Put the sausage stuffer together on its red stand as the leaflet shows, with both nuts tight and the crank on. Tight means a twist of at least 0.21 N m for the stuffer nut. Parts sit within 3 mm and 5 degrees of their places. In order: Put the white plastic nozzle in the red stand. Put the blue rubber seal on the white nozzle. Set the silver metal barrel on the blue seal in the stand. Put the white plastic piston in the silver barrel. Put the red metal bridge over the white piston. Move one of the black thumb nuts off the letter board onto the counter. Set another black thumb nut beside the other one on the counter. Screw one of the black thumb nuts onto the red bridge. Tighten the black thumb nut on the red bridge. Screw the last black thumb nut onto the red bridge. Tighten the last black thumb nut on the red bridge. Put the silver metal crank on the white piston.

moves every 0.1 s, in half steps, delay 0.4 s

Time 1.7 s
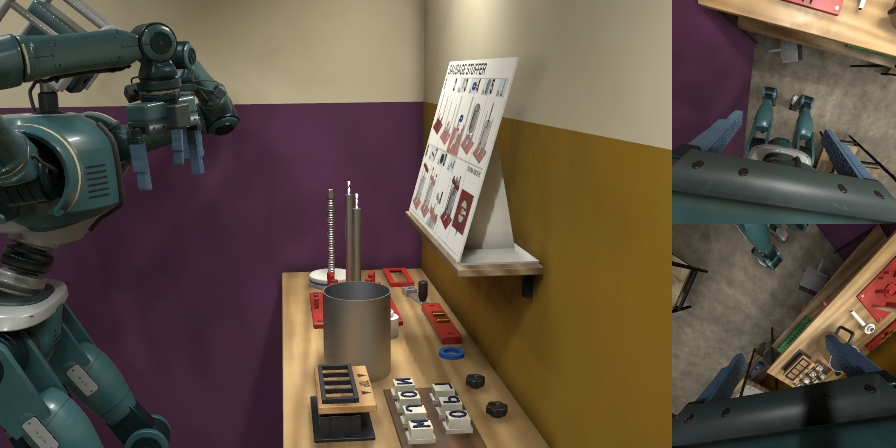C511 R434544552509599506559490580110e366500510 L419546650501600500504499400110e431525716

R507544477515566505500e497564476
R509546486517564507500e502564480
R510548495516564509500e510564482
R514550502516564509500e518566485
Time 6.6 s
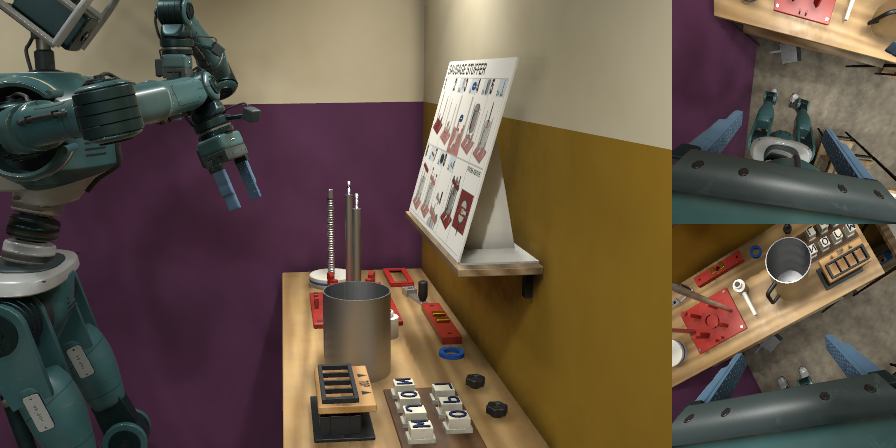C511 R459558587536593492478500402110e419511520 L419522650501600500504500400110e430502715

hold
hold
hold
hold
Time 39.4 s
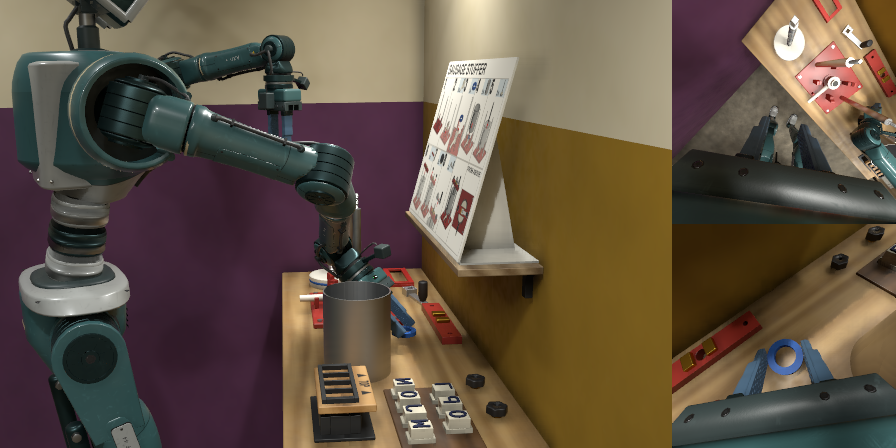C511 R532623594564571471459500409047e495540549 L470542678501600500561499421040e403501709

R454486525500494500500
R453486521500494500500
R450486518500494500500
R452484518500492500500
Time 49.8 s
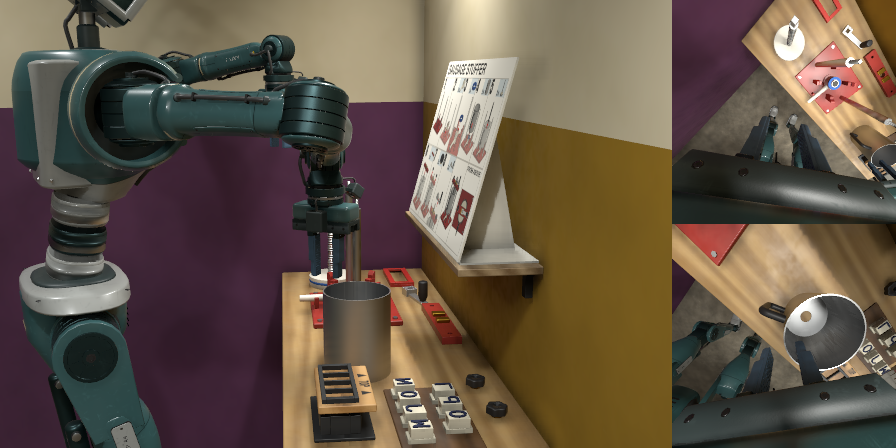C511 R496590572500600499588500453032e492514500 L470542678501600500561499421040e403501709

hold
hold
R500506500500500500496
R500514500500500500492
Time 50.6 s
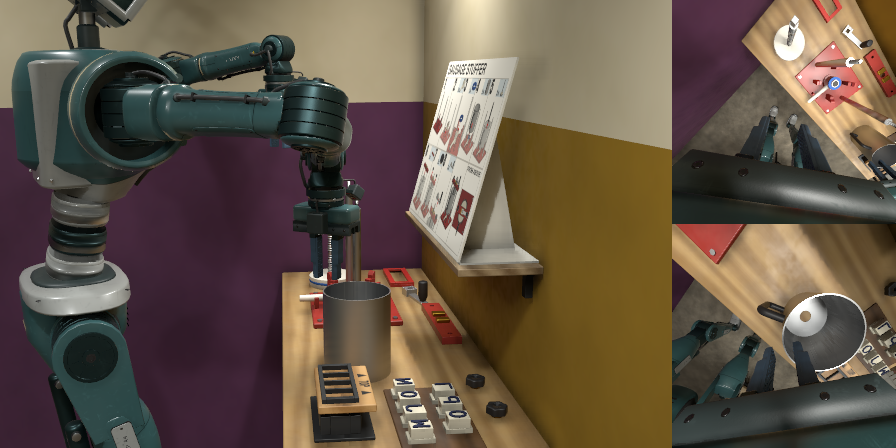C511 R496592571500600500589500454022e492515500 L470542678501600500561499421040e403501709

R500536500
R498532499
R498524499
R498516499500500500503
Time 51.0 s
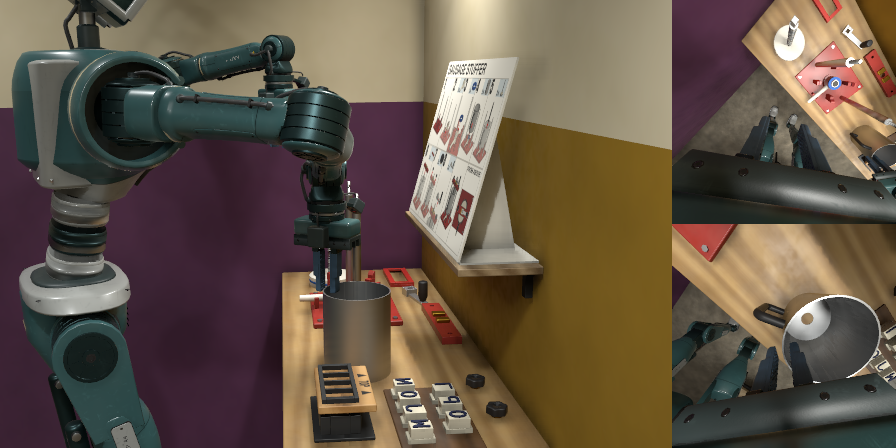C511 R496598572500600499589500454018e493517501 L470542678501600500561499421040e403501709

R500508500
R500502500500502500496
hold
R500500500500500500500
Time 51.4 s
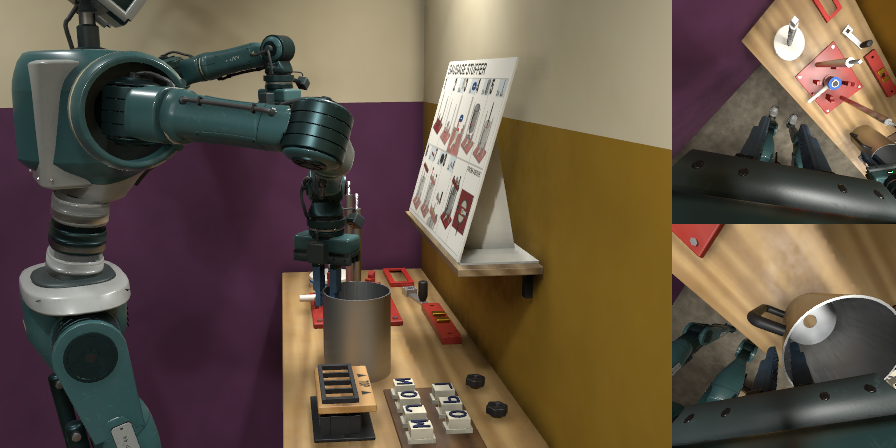C511 R496604572500600499589500454021e493520503 L470542678501600500561499421040e403501709

R500500500500500500484
hold
hold
hold
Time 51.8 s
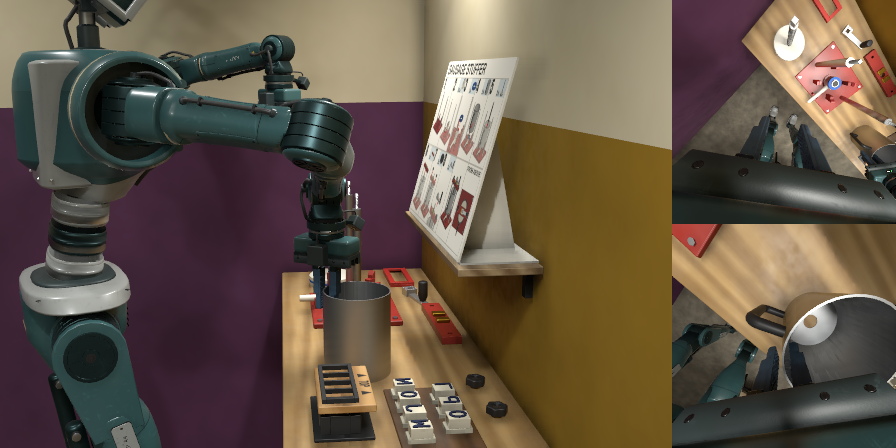C511 R496605572500600499588500453017e493521503 L470542678501600500561499421040e403501709

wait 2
R497496501
R497492501
R497484501
R499478502
R502476501
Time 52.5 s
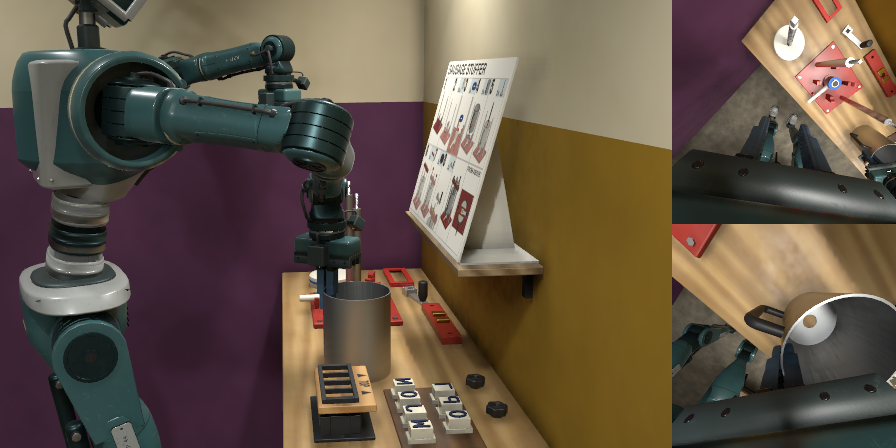C511 R496605572500600499588500453004e493521503 L470542678501600500561499421040e403501709

R502478501e502484501
R502474501
R503478503
R502486501500498494500
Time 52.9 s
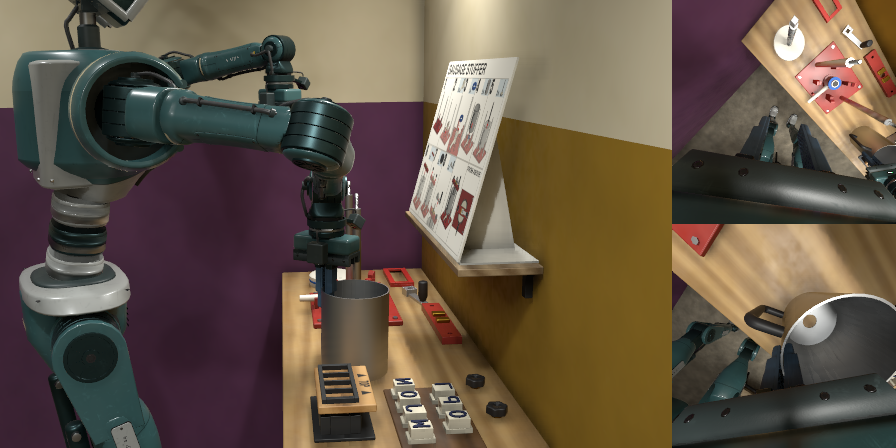C511 R496603572498600500588502453004e493520502 L470542678501600500561499421040e403501709

hold
R500494500497500495500
hold
hold
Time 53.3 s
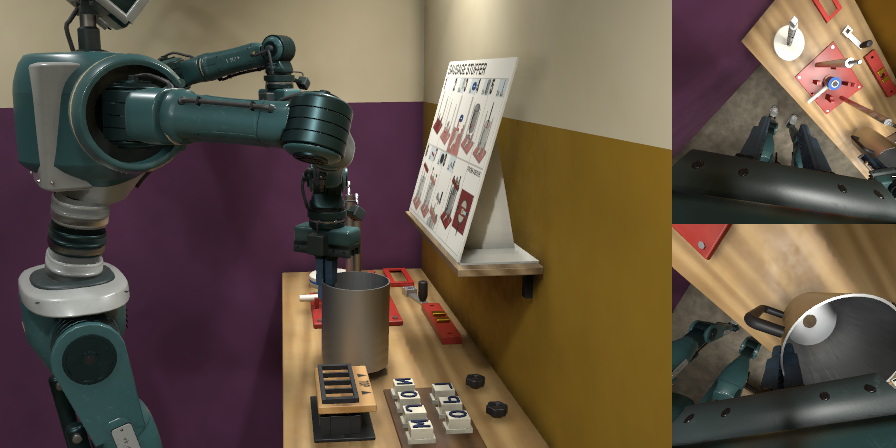C511 R496600572498600500588501453004e493518502 L470542678501600500561499421040e403501709

hold
hold
R495486503499498496500 L501500503
R489478507497496495500 L503502505
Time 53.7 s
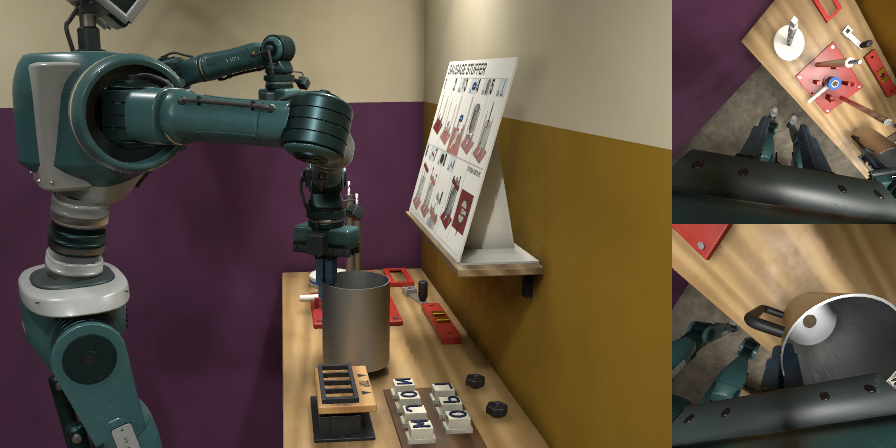C511 R496600572499600500589500454004e493518502 L470542678501600500561499421040e403501709

R485470514497494495500 L506502506500498500500
R483468520499490496500 L508502509
R481464521499488497500 L509500511500498500500
R478462522499490497500 L509500511500496500500
R476466524499490496500 L509502511
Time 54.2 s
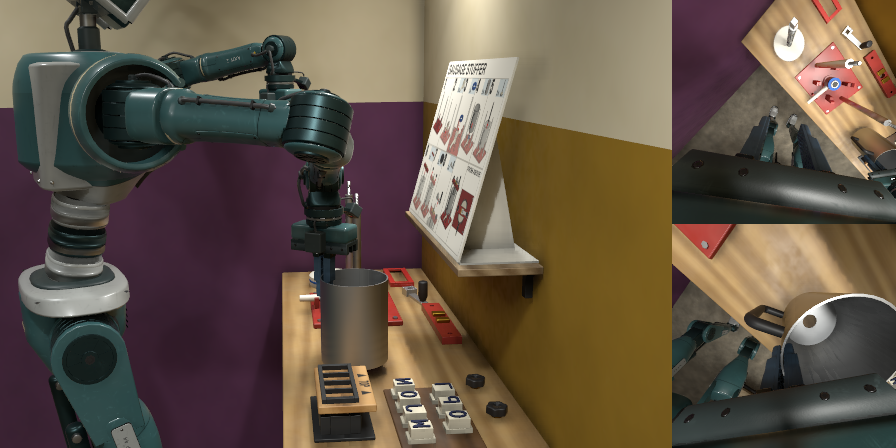C511 R495598572500600499589500455004e493517502 L471542679501600500561499421040e403501709

R475472526501488496500 L509502511501498498500
R474474527499486496500 L509502511501498498500
R472474527499484497500 L511502512500496500500
R468474527499482497500 L511504512
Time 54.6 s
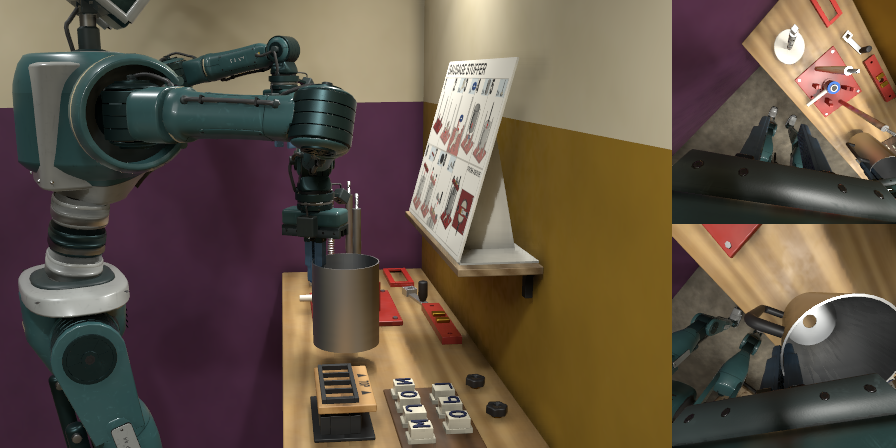C511 R490591578500600499593500462004e495515507 L473543681501600500563499422040e405501709

R468476527499480496500 L509504511500498500500
R467478531499480496500e510488539 L509504511e504502499
R466480533501480496500 L511504512500496500500
R467482536501480496500e509490545 L511502512e505498497
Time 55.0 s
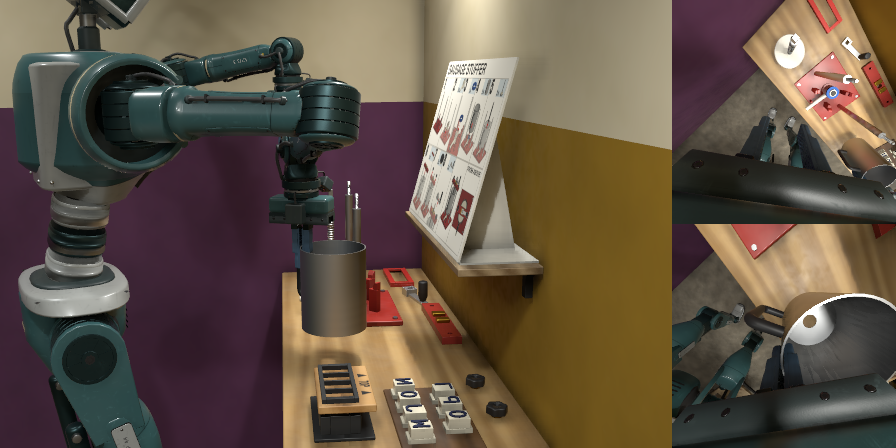C511 R484588583500600499596500471004e497514512 L475543683501600500564499423040e406502708

R469484536499480497500 L510502509500498500500
R473484538499480497500 L510500509501498498500
R476484536501480496500e504490547 L510502507e503502499
R484486537501480496500 L506502506500498500500
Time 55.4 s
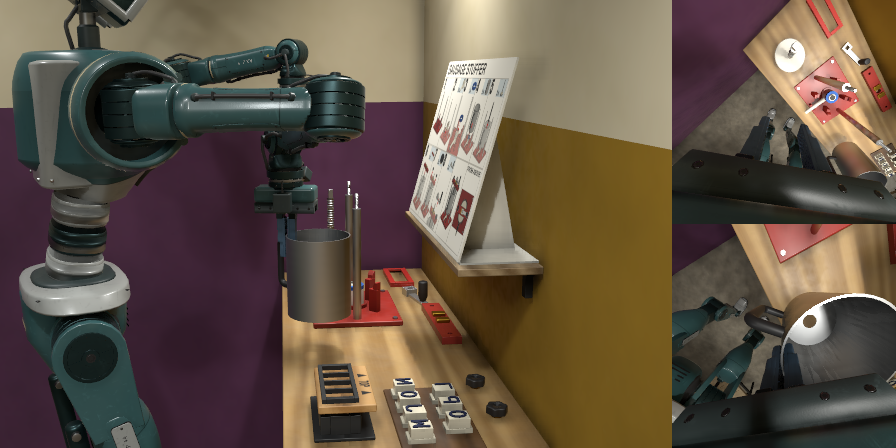C511 R477584590500600499599499487004e499513520 L478544686501600500566499425040e407502708

R491486539501480496500 L503502503
R497488541501480496500
R497488543502480494500
R496488545502480494500e497492543 Le500498500
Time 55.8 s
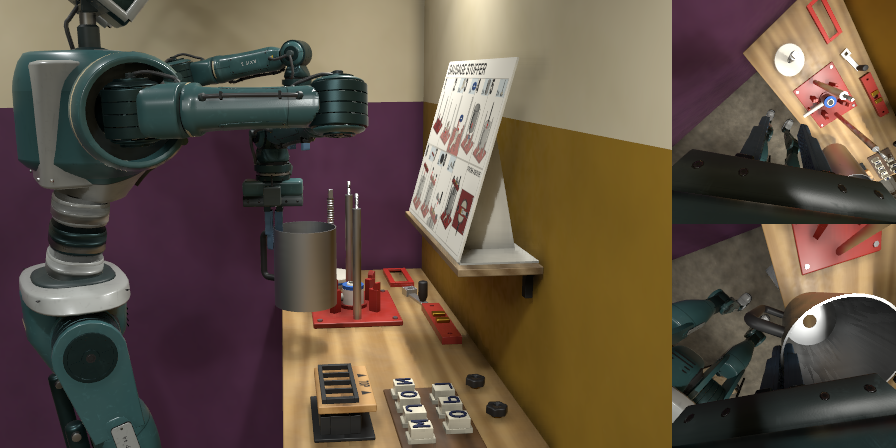C511 R471582598500600499600500502004e501512531 L480545688501600500567499426040e409502707

R496486545501480496500
R498488546501482496500
R497488547501482496500e492492544
R496490545501480496500 Le500500500
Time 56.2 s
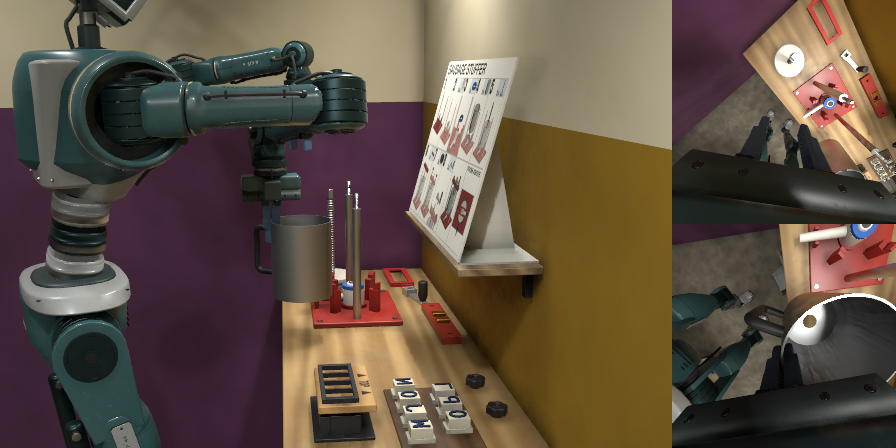C511 R469581607500600499598500518004e501511541 L481545689501600500567499426040e409502707

R498490544501480496500
R502492545504484495500
R505498544501488496500
R514492547501490496500
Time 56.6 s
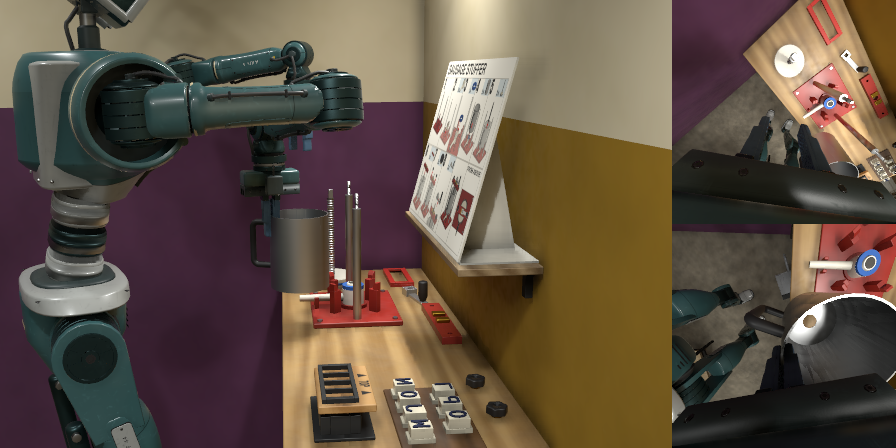C511 R469580617500600498595500532004e500511551 L481545689501600500567499426040e409503707

R521492545503488497500
R527492540504488495500
R531492535503490497500
R536492531503490497500
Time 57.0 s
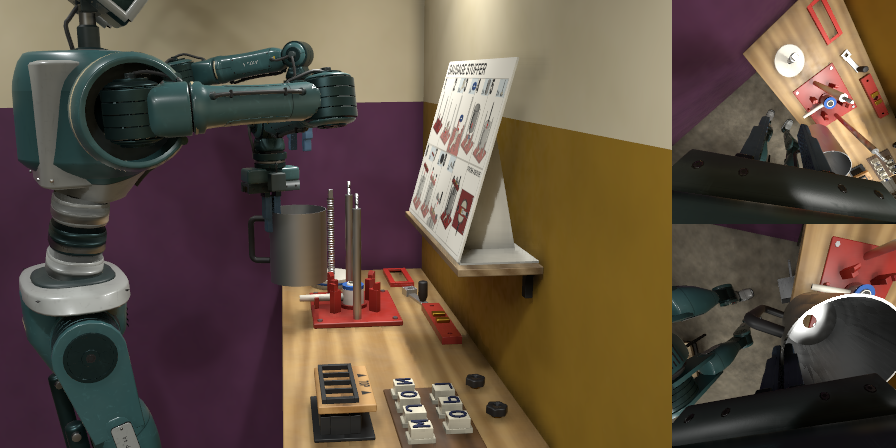C511 R469580627500600498590500544004e497511560 L481545689501600500567499426040e409502707

R538492527501490496500
R538492521501492496500
R537490514503494497500
R541492509504496495500
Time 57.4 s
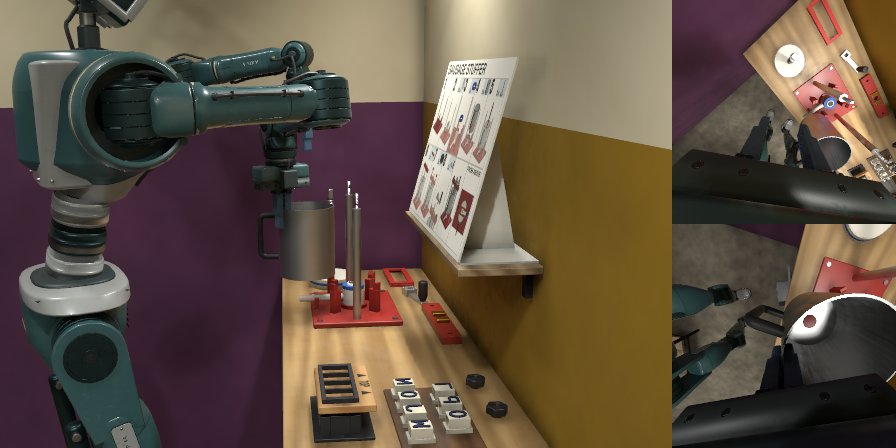C511 R474580636500600498585501552004e495512565 L481545689501600500567499426040e409502707

R542496507
R542500507503498497500
R542500507
R542498505503498497500
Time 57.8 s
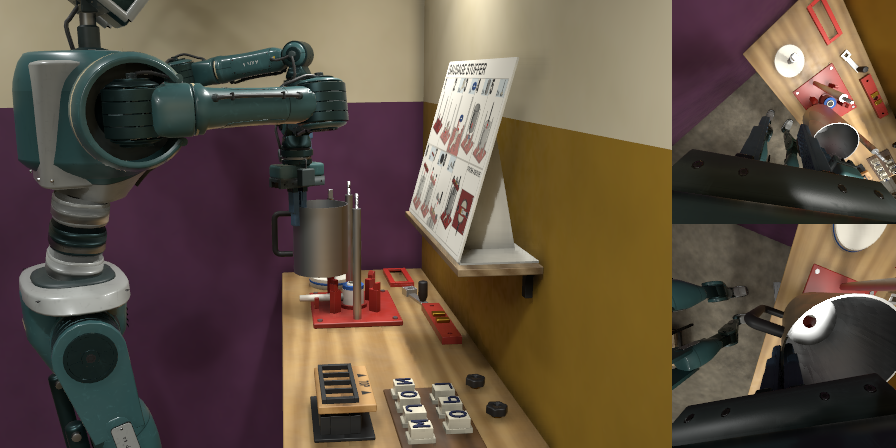C511 R484580641500600498581501558004e494513568 L481545689501600500567499426040e409502707

R539498504
R530498504
R520496502
hold
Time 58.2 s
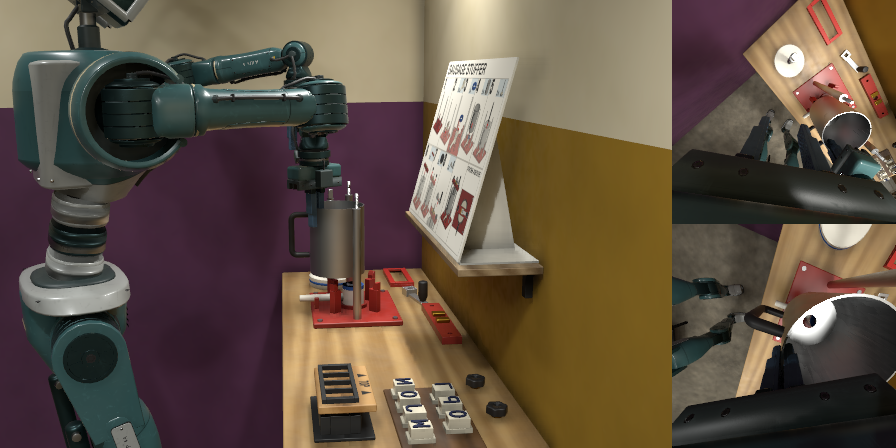C511 R493582642500600498581501559004e494514568 L481545689501600500567499426040e409502707

hold
R500490500503498497500
hold
hold
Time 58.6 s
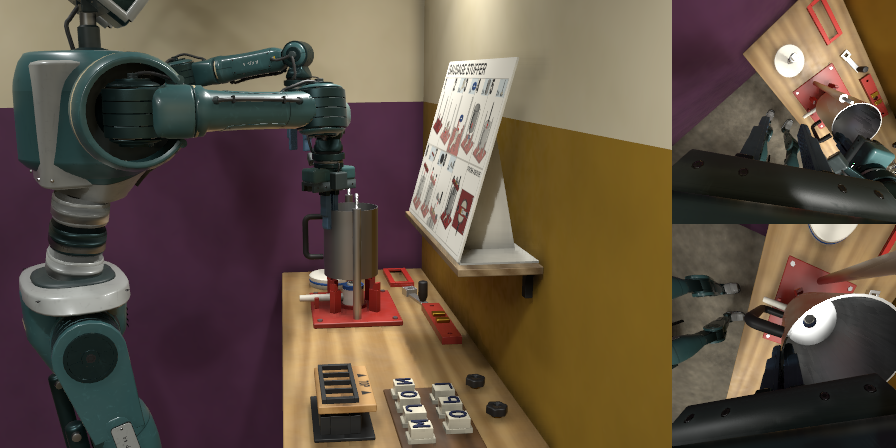C511 R499583642501600498580500560004e494515569 L481545689501600500567499426040e409502707

R499492502
hold
R499492502505500497500
L498498499
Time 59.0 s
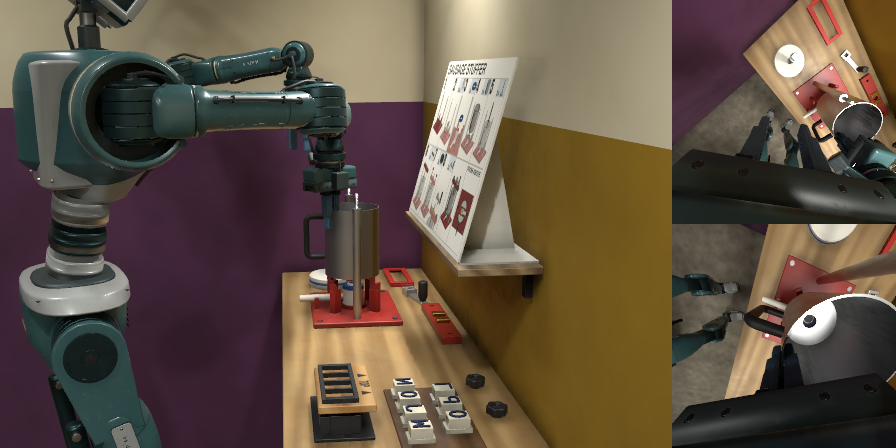C511 R499583642501600499580500560004e494515568 L481545689501600500567499426040e409502707

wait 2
R500492500
hold
R503496499
R504498501
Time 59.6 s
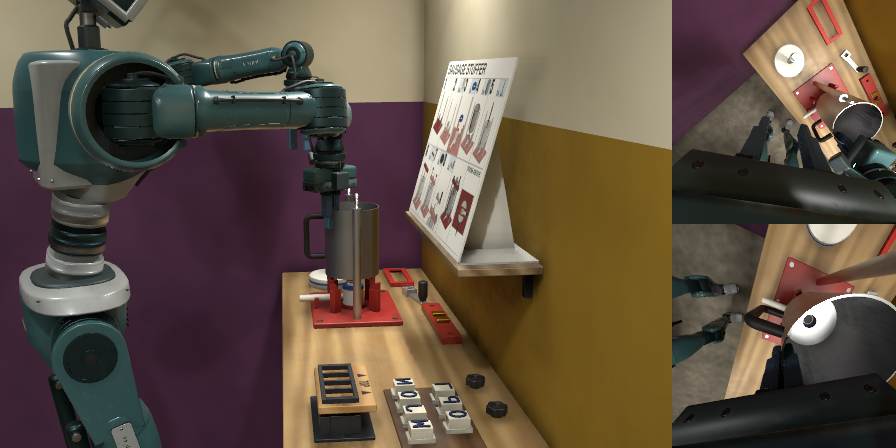C511 R499583642501600500580500560004e494515568 L481545689501600500567499426040e409502707

R504500501
R501502503
R499502502
R499500502
R499498502
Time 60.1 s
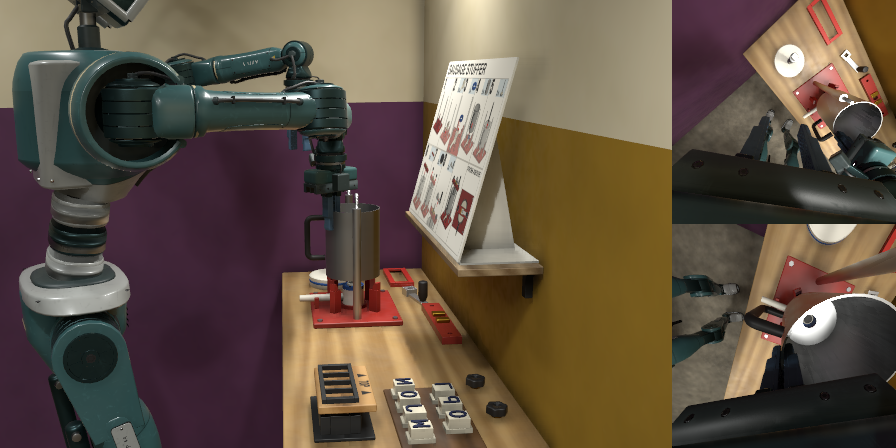C511 R499584642501600500580500560004e494516568 L481545689501600500567499426040e409502707

R499498502
R499498502
R499498502
R500498500
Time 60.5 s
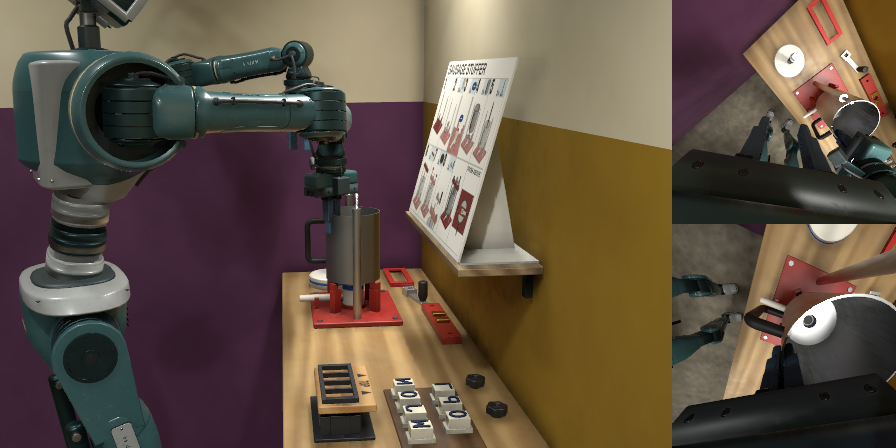C511 R499585643501600500580500560004e494517569 L481545689501600500567499426040e409502707

R500500500
R500502500
R500500500
R500500500
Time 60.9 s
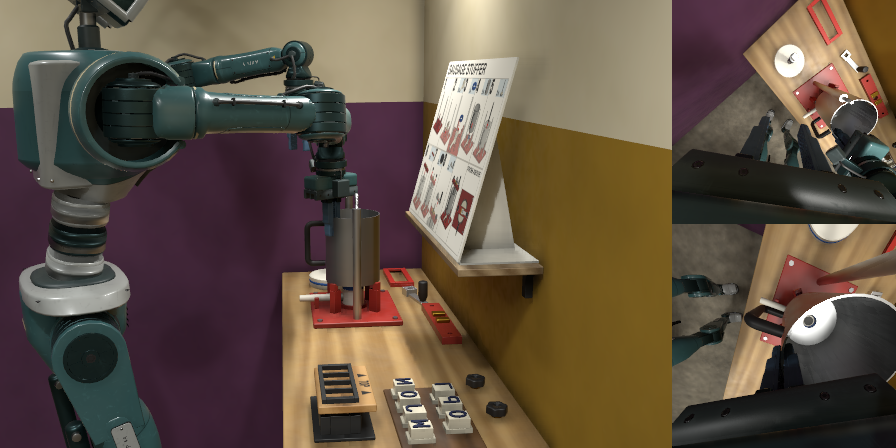C511 R499587643500600500580500560004e494517569 L481545689501600500567499426040e409502707

R500500500
R500500500
R500502500
R500506500
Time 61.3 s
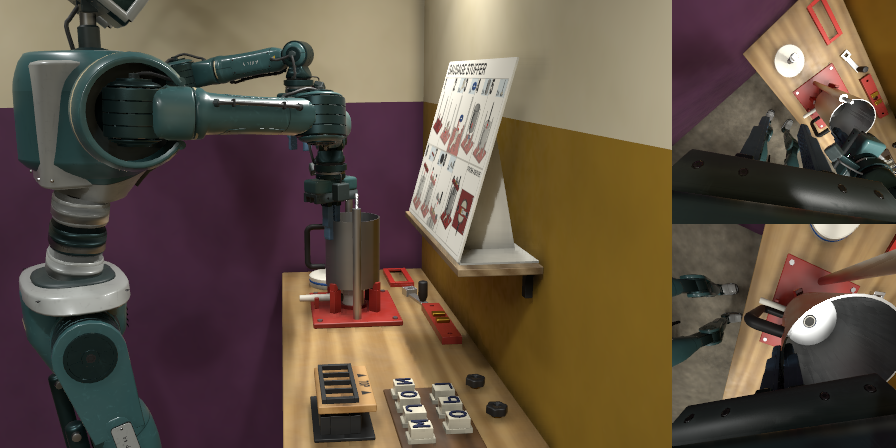C511 R499589643501600500580500560004e494519569 L481545689501600500567499426040e409502707

R500508500 L498500499
R500494500 L500500500
hold
hold
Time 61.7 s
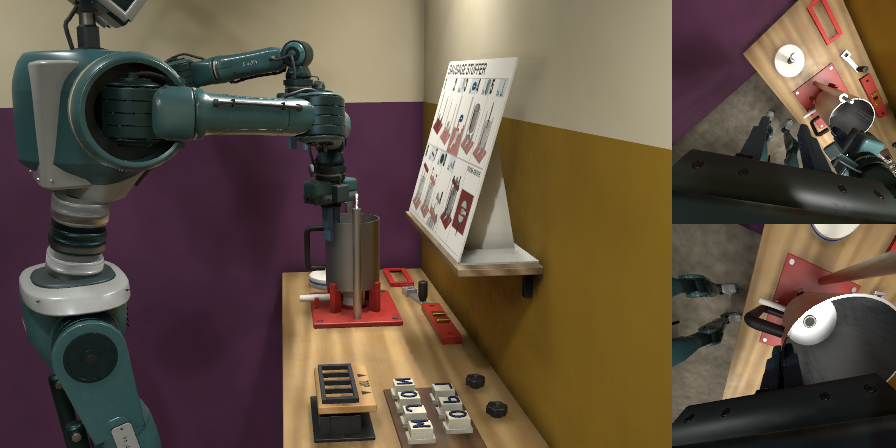C511 R499589643501600500580500560004e494519569 L480545689501600500567499426040e409502707

hold
hold
hold
hold
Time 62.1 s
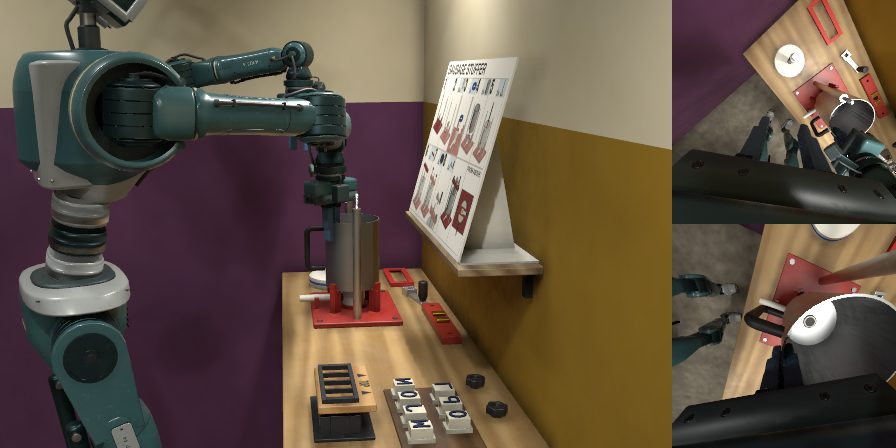C511 R499589643501600500580500560004e494519569 L481545689501600500567499426040e409502707

R500502500500500500518
hold
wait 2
R500500500
R500488500
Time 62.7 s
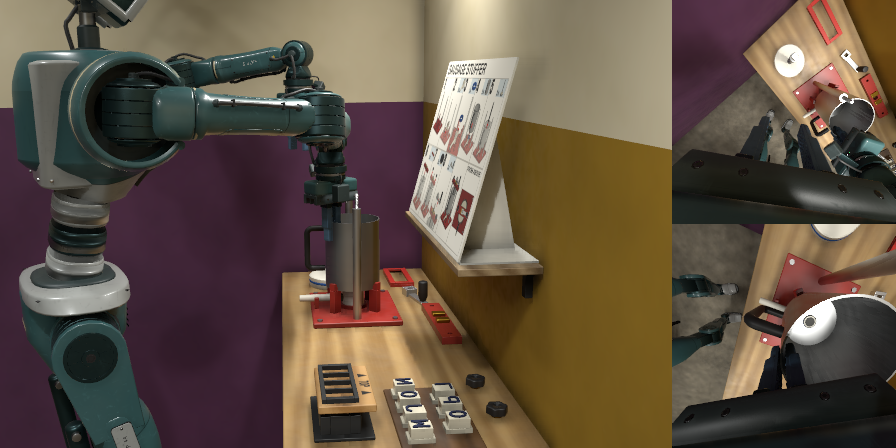C511 R499589643500600499580500560016e493519569 L480545688501600500567499426040e409502707

R497472501
R498456499
R498444499
R498440499
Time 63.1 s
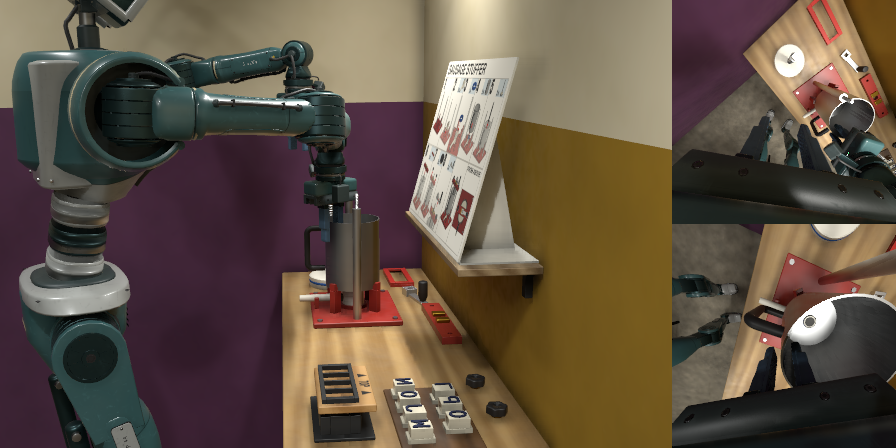C511 R499589643501600500580500560022e494519569 L480545688501600500567499426040e409502707

R498440499500504500500
R490446491499512502500
R481456481497520501500
R474464471498524499500
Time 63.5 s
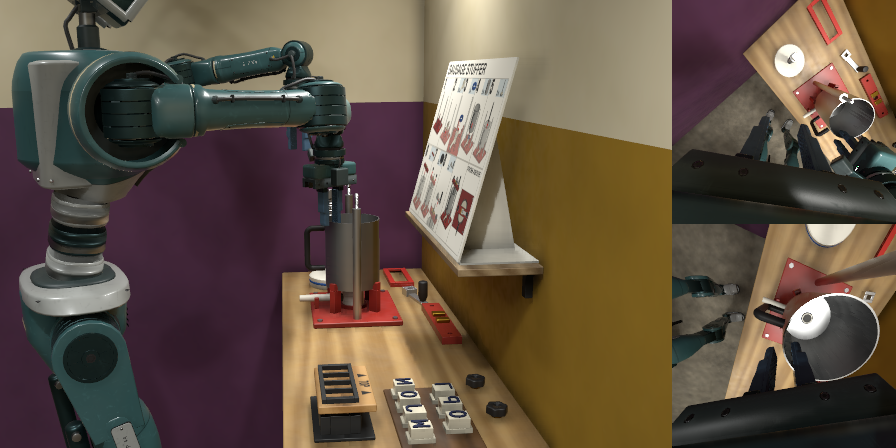C511 R499577643501600500580499560022e494513568 L480545688501600500567499426040e409502707

R467472464500522500500
R473482468500514500500
R482490477500508500500
R490496491
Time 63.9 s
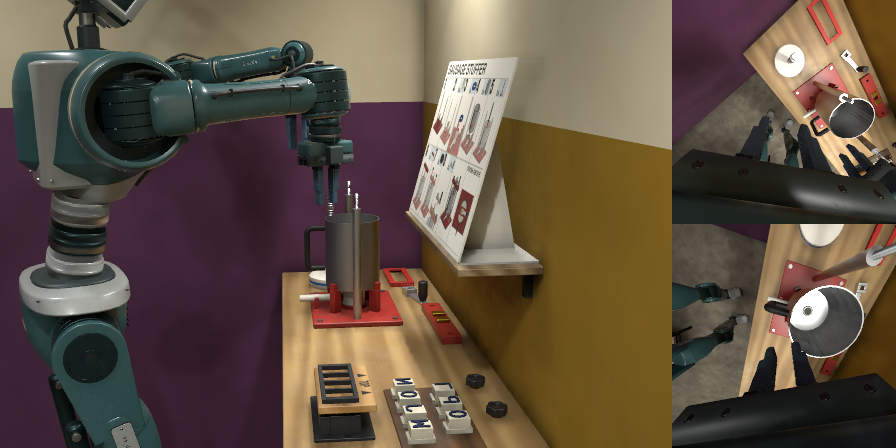C511 R496568640501600499586500551022e495508566 L480545688501600500567499426040e409502707

R496498499499502502500
hold
hold
R500500494500504500518 L503500503500498500505
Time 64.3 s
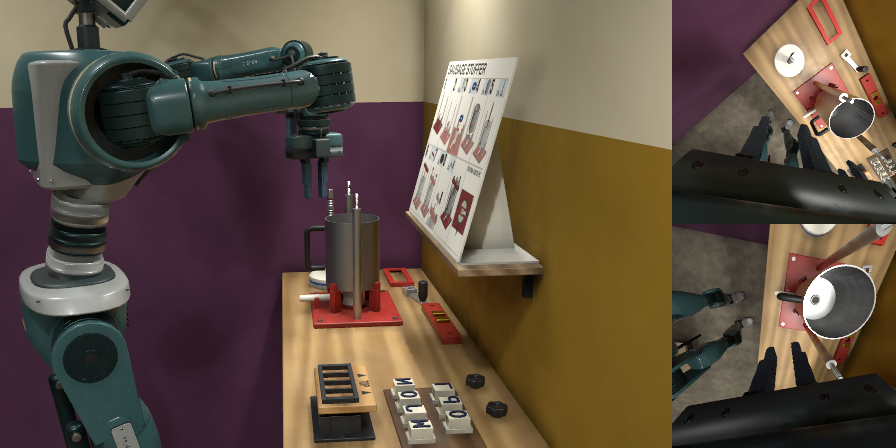C511 R491564634501600500591499542022e497505559 L480545688501600500567499426040e409502707

R499500485503510499500 L508500507500494500500
R497498476504518499500 L511502510500490500500
R498498468506524500500 L515502513500486500500
R498498466506528500500 L518502516500484500500
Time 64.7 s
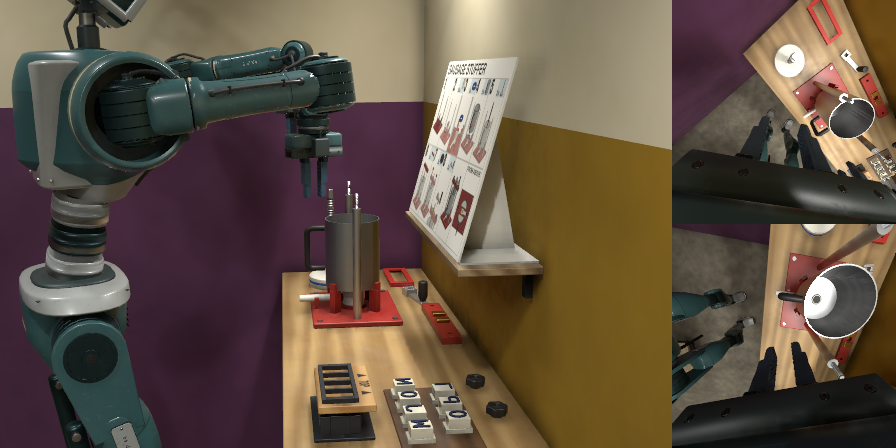C511 R490564634500600499591500542022e497505559 L481545689501600500567499426040e409502707

R497498463506528502500 L518504516500484500500
R497498463506528502500 L518508516500484500500
R499498464506530500500 L520510517500484500500
R500498468506530500500 L518510514500484500500
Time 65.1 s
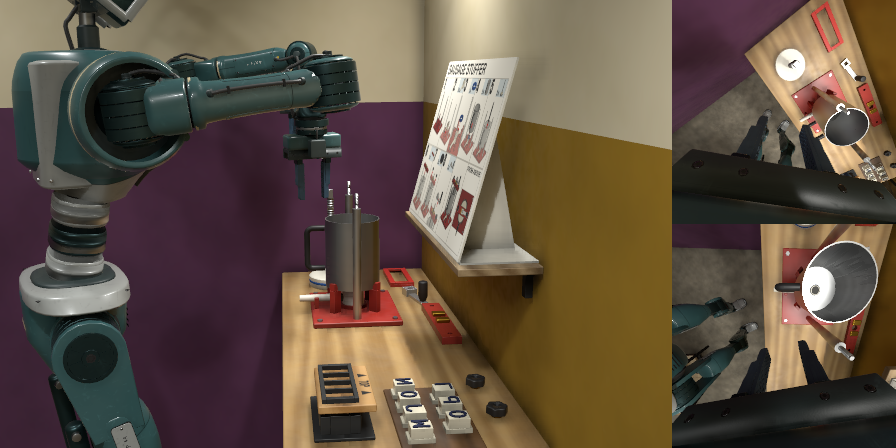C511 R490564627501600504597498525040e499504550 L484545692501600500575499433045e411502706

R499498470506528502500 L517510514503484499500
R501498471506528502500 L515512511503484499500
R502498469506530500500 L513514511500484500500
R502500469506530500500 L513516513500484500500
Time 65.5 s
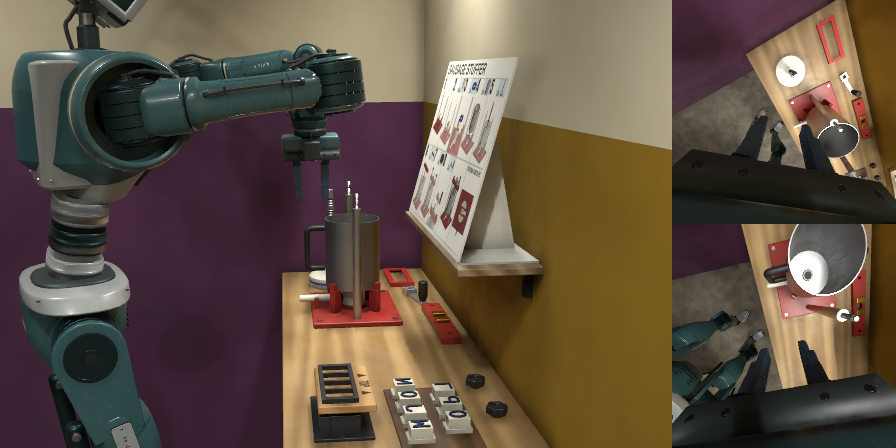C511 R489563619502600508600498502040e500504540 L488547695501600500582499443045e414503704

R501500471504528499500e497492463 L515516513500484500500
R502498473504528499500 L515518511500484500500
R504498474506528500500 L513518511500482500500
R505502472507528498500 L511520510500482500500
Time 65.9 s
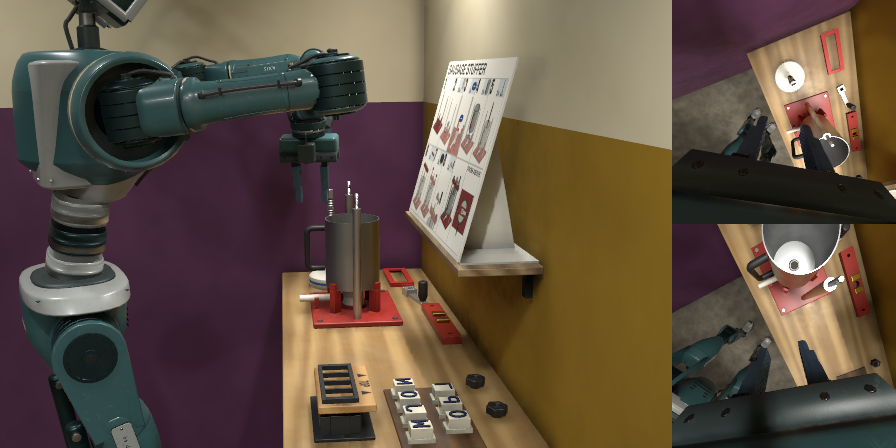C511 R490563612504599513598499480040e500505531 L491550698501600500589499454045e417504702

R505502470506528496500 L511520510500484500500
R507504473506528496500 L510520509500484500500
R509506478506528496500 L510520509501484498500
R511508478504528493500 L510522509501484498500
